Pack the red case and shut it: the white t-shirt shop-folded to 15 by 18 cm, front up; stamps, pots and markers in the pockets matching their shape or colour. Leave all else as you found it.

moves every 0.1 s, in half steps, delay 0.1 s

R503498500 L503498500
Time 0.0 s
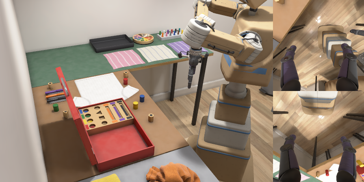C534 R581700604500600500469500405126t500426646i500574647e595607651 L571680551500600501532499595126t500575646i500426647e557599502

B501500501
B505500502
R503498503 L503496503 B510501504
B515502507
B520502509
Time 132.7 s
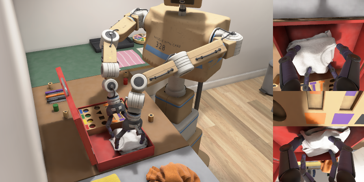C534 R480721491523591466591492541065t500455647i500536647e463635567 L490718467488599493409486461104t500560646i500440646e546634503

hold
Rt500505500i500498500
hold
hold
Rt500502500
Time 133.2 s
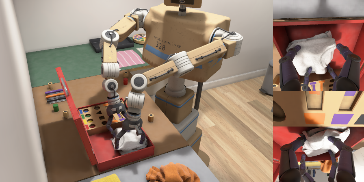C534 R481721491523591466591492540056t500461646i500534646e463635567 L490718467488599493409486461104t500560646i500440646e546634503

R501494504500500503500i500499500
R500484503499500506500 L508490504498498504500
R500472503496500508500 L507478505496500508500
R501466502496500511500t500501500 L508468504495500509500
R501466502497500513500t500491500i500512500 L505462503493500508500
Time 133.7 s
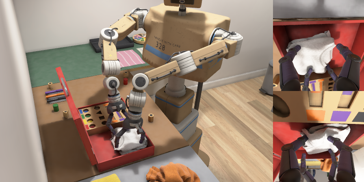C534 R480718491519591464591497541054t500463646i500533646e462633568 L490716467484598491410482461104t500560646i500440646e548631499

R501468502499500511500t500478500i500524500 L504464502495500507500
R498470504498500510500t500479500i500524500 L503468503495500507500
R498480504 L503478503
R500490503 L503490503500500503500
hold
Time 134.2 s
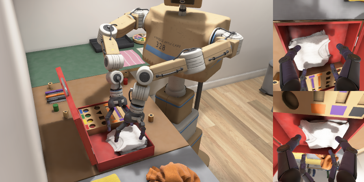C534 R480712491512592463591505541100t500441646i500558647e461628568 L490709467479597486411476462104t500560646i500440646e555623490

Rt500499500
hold
hold
L503496503
hold
L503498503
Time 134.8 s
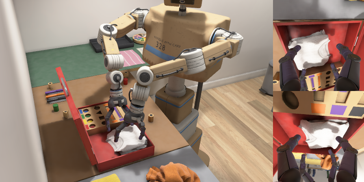C534 R480712491512592463591505541103t500440646i500559647e461628568 L490709467479597487411475462104t500560646i500440646e555623490

hold
L503498503
hold
R497496503498500501500t500506500i500495500 L500496500t500496500i500506500
R489496499500500503500 L495496497500500503500
R478498495501500504500i500495500 L485500494498500504500i500506500
R468502492499500506500i500495500 L480504491499500506500t500498500i500506500
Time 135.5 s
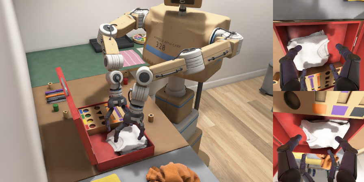C534 R478712490511592462591505541095t500444646i500556647e461627568 L489709466478597487411475462097t500557646i500444646e554624491

R461506490498500507500i500495500 L477508490498500507500t500498500i500506500
R461510490498502507500t500502500i500495500 L478512489499500508500t500497500i500506500
R468516492498502510500t500503500i500495500 L482518491496502508500t500496500i500506500
R476526496496500508500t500504500i500495500 L488524494496500508500t500496500i500506500
R486532498t500504500i500495500 L494528499t500496500i500506500e487540526
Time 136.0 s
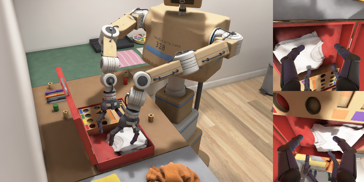C534 R469715487506592462591511540085t500447646i500549646e463629566 L482712463473595486412470462084t500553646i500453646e549630497

R493532501t500503500i500495500 L500528500t500496500i500505500e485540530
R498526504500500503500t500503500i500495500 L503522503t500496500i500505500e487532526
R500518503t500503500i500495500 L505512506498500501500t500496500i500505500e495522517
R500514503t500503500i500495500 L504508505t500496500i500505500e498516510
R497512503t500503500i500494501 L498506501498500504500t500496500i500505500e499514506
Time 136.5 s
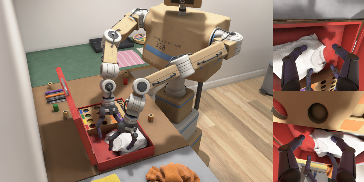C534 R467722486504592461590513540074t500453646i500543646e466635566 L481719462471595485413468462070t500547646i500460646e547637502

R493510501498502504500t500503500 L492506496497500505500t500495501i500505501e499514506
R489510499498502507500t500503500 L487508493496500508500t500495500i500504501e499516506
R485510497t500504500i500495501 L484508493496500508500t500495500i500504501e501516504
R485510497499500508500t500505500 L482510494496500511500t500495500i500504501e501520504
R486510498498500510500t500505500i500495501 L482510494496500511500t500495500i500503501e503520503
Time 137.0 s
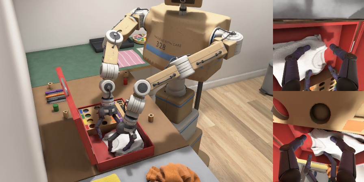C534 R466722486504592460591513540068t500457646i500542645e468636565 L478720460467593483415463463054t500540646i500470646e547639503

R486510498498500510500t500505500i500499502 L483510495496500511500t500495500i500502501e504516499
R484510500496502508500t500505500i500500502 L485510497495500509500t500495500i500502502e504512499
R486510498496502508500t500505500 L486510496495500509500t500495500i500501502
R486510498t500505500 L489508496496500508500t500495500i500500502
R490512500499500508500t500505500i500499501 L493506498t500495500i500500503
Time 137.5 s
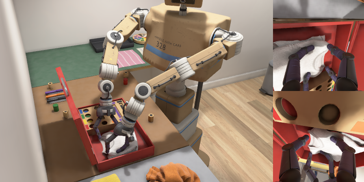C534 R463721484501591459590517540060t500465646i500542645e468636565 L473721459460590480418455465034t500532646i500482644e547642504

Rt500506500i500499501 L497506500498500504500t500495500i500500503e503504495
Rt500506499i500499501 L500504503t500495500i500499503
Rt500506500 Lt500495500i500500502
Rt500505500 Lt500495500i500500502
Rt500505500i500499502 Lt500495500i500500502
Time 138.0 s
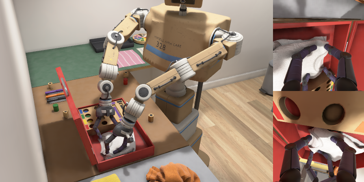C534 R462721484500591458590518540052t500474646i500542645e468636564 L472721458458588479419453465019t500524646i500489644e548642503

Rt500505500 Lt500495500i500500502
Rt500505500 Lt500495500i500500502
Rt500505500 Lt500495500
Rt500505500 Lt500494500
Rt500505500 Lt500494499
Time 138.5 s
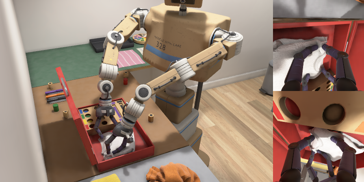C534 R462721484500591458590518540044t500482646i500543645e468636564 L472722458457588479419453466009t500517646i500492645e548642503

Rt500505500 Lt500498499i500499501
Rt500501500i500497502 Lt500490496i500512495
Rt500509496i500482500 Lt500483492i500523488
Rt500519490i500466494 Lt500482491i500524487
Rt500524486i500458488 Lt500484492i500520489
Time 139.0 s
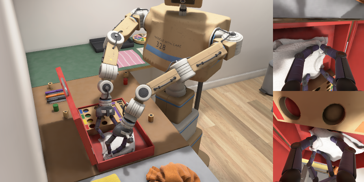C534 R462722484500591458590518540033t500489645i500539645e468636564 L472722458457588479419453465001t500513646i500495645e548643503

Rt500520490i500468489 Lt500486494i500517491
Rt500517493i500476491 Lt500487494i500516492
Rt500517492i500475490 Lt500488495i500514493
Rt500518491i500473489 Lt500489495
Rt500518490
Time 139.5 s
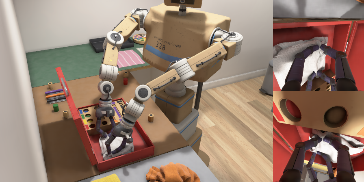C534 R461722484498591458590520540000t500503641i500520643e468636565 L471722458457588479419453466001t500513646i500495645e548642503

R505504506t500515492i500476491 L509500505t500488495i500515493
R508504507t500513493i500479492 L513498507502500499500
R512504508t500512494i500481493 L519500508502498496500
R516504510t500511495i500483495 L524498511502500496500t500487494e511488481
R520504512t500510495i500484495 L528498513503500495500
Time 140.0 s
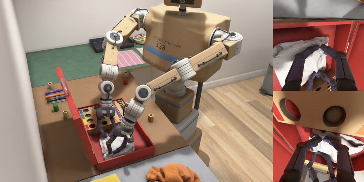C534 R462722484498591458590520539000t500504643i500520644e467636565 L473722459459589480419454465001t500513646i500496645e548640501

R520504512 L530498515503500495500
R517504512t500510495 L530498515502500493500i500515492
R516504513i500485495 L528496513
R517506515t500509495 L528498513503500495500
R518506513 L527498511503500495500
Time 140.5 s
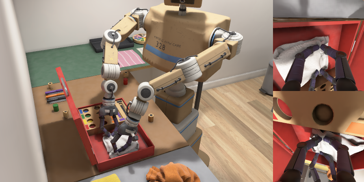C534 R465722486498591458590521539000t500503644i500520645e465635566 L479722461462591481417458464001t500513646i500496645e553635493

R518504513 L524498511503500495500
R517504512 L522496511502500496500
R513504510i500486496 L518496509502500496500
R512504508 L513496507
R509504508 L509498505
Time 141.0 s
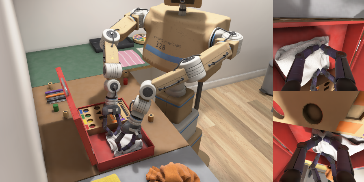C534 R468722487498591458590521539000t500503644i500520645e464634567 L483722463465592483415462463001t500513646i500496645e556632490

hold
Rt500509495
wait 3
R505500506 L504492502
R505496506 L503486503502500499500
R502488506 L501478502500500497500
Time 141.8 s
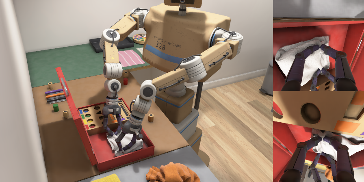C534 R469722487498591458590520539000t500503644i500520645e464634567 L484721464466592483415462463001t500513646i500496645e556632489

R501480504 L498472501
R500476503 L494472499
R501476502 L490478498500500503500
R496480501498500501500 L482486494498500504500
R490486498 L478492492498500507500
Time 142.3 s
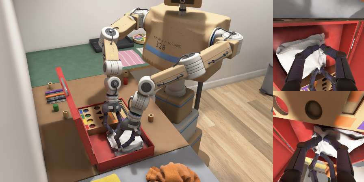C534 R469718487498591458590520539000t500503644i500520645e463631567 L482716463466593483415463463001t500513646i500496645e555629490

R483490495500500503500 L475496492496500508500
R483492495500500503500 L478498489496500508500
R485496497498500504500i500486495 L481498492495500507500
R487498497 L485500494497500505500
R492500499 L490500498497500505500
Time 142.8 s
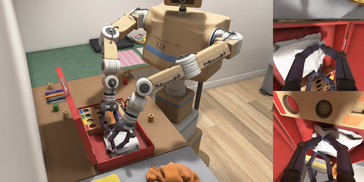C534 R465716486496590457589523539000t500503644i500520645e463630567 L475716460461590481417457464001t500513646i500496645e551633495

R496500501498500501500 L494498499
R498500501 L501498502
R500498503
hold
hold
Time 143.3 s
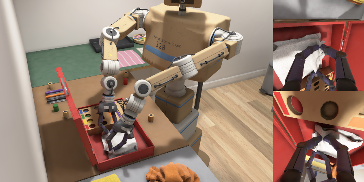C534 R463717485495590457589524539000t500503644i500520645e463631567 L473716459459589480418455465001t500513646i500496645e549635498

hold
hold
L508496504
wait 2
L507496505
hold
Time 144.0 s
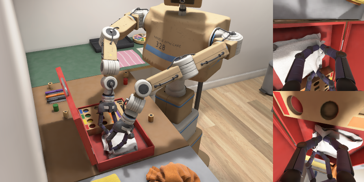C534 R463717485495590457589524539000t500503644i500520645e463631567 L473716459459589480418455465001t500513646i500496645e550635497

hold
R503492503 L508490504
R504484505500500503500 L511484504500500503500
R504474502 L513474503
R506468501498500504500 L511466501500500503500
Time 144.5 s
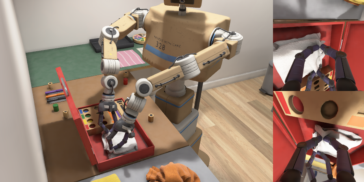C534 R463715485494590457589525539000t500503644i500520645e463630567 L474715459458589480419454465001t500513646i500496645e551633495

R506466498498500504500 L509466498
R503466497497500505500 L506466498500500503500
R499472496497500505500 L502472496
R495478497499500506500 L497476493498500501500
R493482495 L493484495498500501500
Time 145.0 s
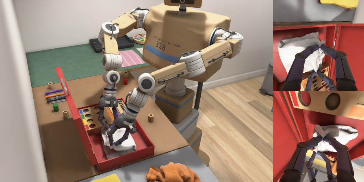C534 R463708483491589455587529539000t500503644i500520645e463626567 L474707457457588479419452465001t500513646i500496645e555627490

R495486497500500503500 L496488498
R497492500 L500492500
hold
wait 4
L504498502
hold
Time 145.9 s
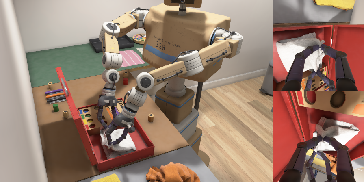C534 R462706482489588455587531539000t500503644i500520645e464624566 L473706456456587479420452465001t500513646i500496645e553627492

hold
hold
R497504503 L501502504498500501500
R493512501 L498510501
R492520499 L494520499498500504500
R489526499 L493524498
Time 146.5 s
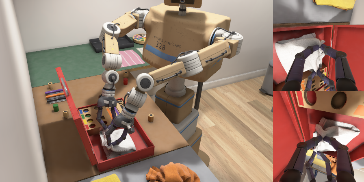C534 R461708482489589455587531539000t500503644i500520645e464626566 L472707456456587479420451466001t500513646i500496645e552628493

R490530500 L494528499497500505500
R490530500 L494528499497500505500
R493530501 L496530501498500507500
R494530499 L497530503498500507500
R497530503 L501528502
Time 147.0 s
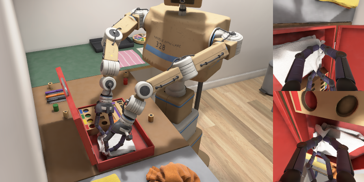C534 R458716481489589455587530539000t500503644i500520645e467632564 L469715455452585478422447466001t500513646i500496645e549638498

R501524504 L504522502
R502518506 L503514507498500501500
R502512506 L508510507
R505506506 L509504505
R510504510 L513500507
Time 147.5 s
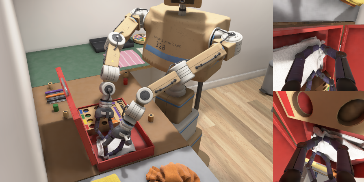C534 R458722480489588455587531539000t500503644i500519645e470637564 L468721454451584477423446467000t500513646i500496645e548646504

R516506513 L518498509500498500500e499490493
R520506515 L523498512500498497500e503488485
R522504518 L531504519502500493500e516492469
R522504518 L527496517503502495500e529494453
R520504515 L524492514502502496500e529498456
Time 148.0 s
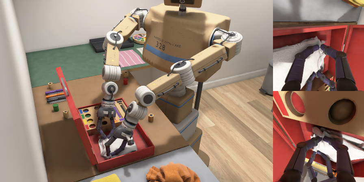C534 R461722482489588454587531538000t500503644i500519644e468636565 L471722456452585476422447466000t500513646i500496645e550644500

R517504512 L520492509e521500472
R514504512500500500500 L516494510502500499500e513500484
R513504510 L513496510e504502492
L509496508502500499500e499502498
R506504508 L505496503
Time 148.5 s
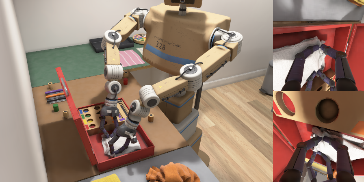C534 R464722484489588454587531538000t500503644i500519644e466635566 L475722458454586478421449466000t500513646i500496645e556644492

hold
hold
R500494503502500499500t500509495 L501486502502500499500i500514493
R496484501503500497500t500500499i500492498 L497476500500500497500t500494497i500506497
R493468501502500496500t500482502i500502501 L494466499500500497500t500506500i500489501
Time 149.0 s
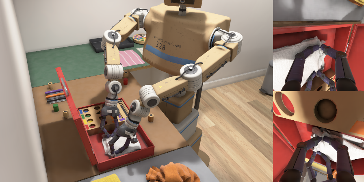C534 R464722484489588454587530538000t500503644i500519644e465635566 L475721458455587479421450465000t500513646i500496645e555643493

R492456499t500473502i500508502 L494460499500500497500t500515500i500478502
R493448501500500497500t500475501i500511502 L497450500502500496500t500516501i500476502
R497446503t500484500i500508501e499464498 L500444503i500484501e476470524
R502448506502500499500t500493500 L509448505502500496500t500503500i500494500e501462492
R507442505t500498500 L518446509501500494500e517452471
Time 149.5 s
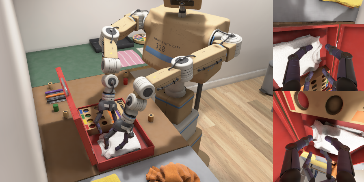C534 R462712483492589455588528539037t500474646i500527646e463629566 L472712456457588480419452465038t500528646i500473647e547637501

R512456508 L521460514502500496500
R511458507 L520458512
R511466507 L519464511502500499500
R508476507 L518476509
R507484505 L512486508
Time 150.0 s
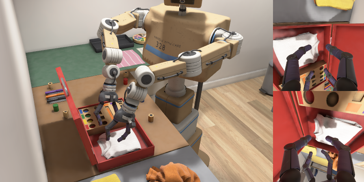C534 R464701484492589455588528539040t500472646i500528646e462620567 L475700458459589480418455465040t500528646i500472647e553627491

R504492505
L505496503
hold
Rt500498500i500502500
R507494512502504499500 L514492504500498497500
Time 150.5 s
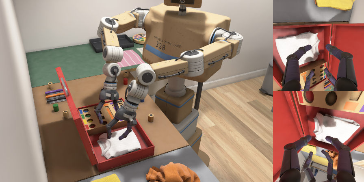C534 R465699484492589456588527539040t500472646i500528646e462619568 L476699458460589480418455464040t500528646i500472647e555625490

R514490524502508496500 L525484503500496497500
R525484541502516493500 L543472499500494500500
R535480556505522491500 L557462495500490500500
R540480563507526489500 L565460494500488500500
R538484567507528489500 L567462494500488500500
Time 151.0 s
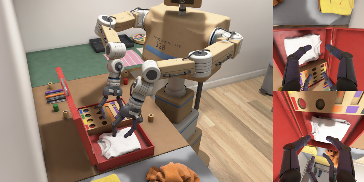C534 R469697492491590458593523530044t500470646i500530646e458616570 L483694457461590478419456461040t500528646i500472647e563622483

R536488566508528488500 L568468492500490500500
R537490568508528488500 L572474491502490499500
R535494569507524489500 L575482491502490499500
R535496572507520492500e490488510 L576484490502490499500
R535500572505516493500e493478511 L575486491502492499500
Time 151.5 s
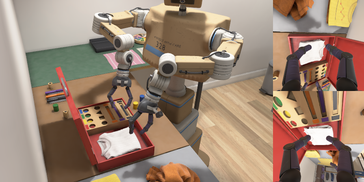C534 R479694508491593465599513508044t500470646i500530646e454615574 L501687454463589474424455453040t500528646i500472647e579619473

R533504576505514493500e496472511 L575486491502492499500e560482482
R532506575505512493500e498472510 L574488489502492499500e560476488
R530504576505514493500e496482508 L574486489502492499500
R530506576505514493500e498490504 L573488492502492499500e559486494
R530510576505514493500e504482502 L575492494500492500500e562484497
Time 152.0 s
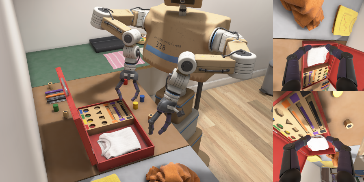C534 R487695527491594468600507495044t500470646i500530646e453608577 L520684451465589472428455447040t500528646i500472647e597615468

R529514577505516493500e509482498 L575494494500492500500
R529516574505516493500e512494493 L573496492502492499500
R528522567507518492500 L575494491500492497500
R528534557507518492500 L574494489500492497500
R523544541505512493500 L568494492500492500500
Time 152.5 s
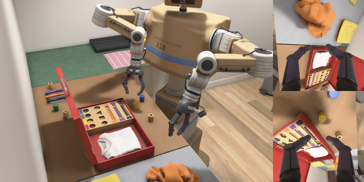C534 R495699545493596473598502481044t500470646i500530646e455606575 L539683448467590470432456442040t500528646i500472647e614613468

R516550526 L559496494500494500500
R508544514 L546496496500496500500
R503534507 L534496498502496499500
R501518504 L520496499
R500506503
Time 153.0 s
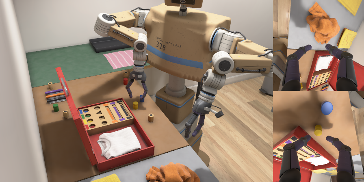C534 R498711550494597475597500476044t500470646i500530646e457616571 L553683446469590469435456439040t500528646i500472647e627615470

hold
hold
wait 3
R498498501 L495496504
hold
hold
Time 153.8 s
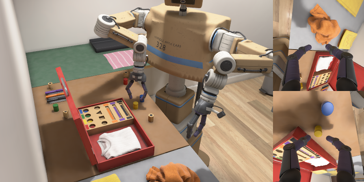C534 R498712550494597475597500476044t500470646i500530646e457617571 L554683446469590469435456438040t500528646i500472647e627615470

hold
R500504503
R498510501
R499520498
R497524497
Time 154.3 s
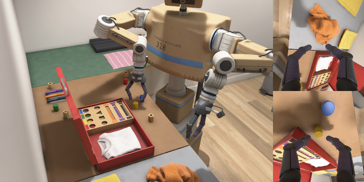C534 R498714550494597475597500476044t500470646i500530646e457618571 L554683446469590469435456438040t500528646i500472647e627615470

R497524497
R499522498
R500516500
R501510502
R500504503
